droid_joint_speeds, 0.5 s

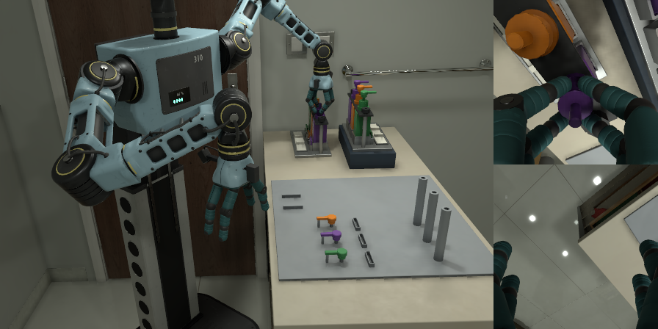R joints 55 45 -44 105 70 -114 -44, 471 -230 247, 0 0 -100, 0 100 0, 112, tips 19 -66 131, 19 66 131, -19 66 131, -19 -66 131. L joints 34 130 -84 102 123 -48 147, 156 630 173, 0 -1 -100, 100 10 -1, 5, tips 19 9 130, 19 -11 130, -19 -12 130, -19 12 130. Torso joints 787. Base. Camera 980 -804 720, -58 69 -43, 78 63 -4

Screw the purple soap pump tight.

[0.00, 0.00, 0.00, 0.00, 0.00, 0.00, 0.00, 0.00, 0.000, 0.000, 0.000, 0.000, 0.000, 0.000, 0.000, 0.000, 0.000, 0.000, 0.000, 0.000, 0.28, -0.02, -0.09, 0.01, -0.23, -0.13, -1.50, 1.00, -0.001, -0.005, -0.001, 0.000, 0.005, -0.004, 0.000, 0.004, -0.004, 0.000, -0.006, -0.004, 0.000, 0.000, 0.000, 0.000]
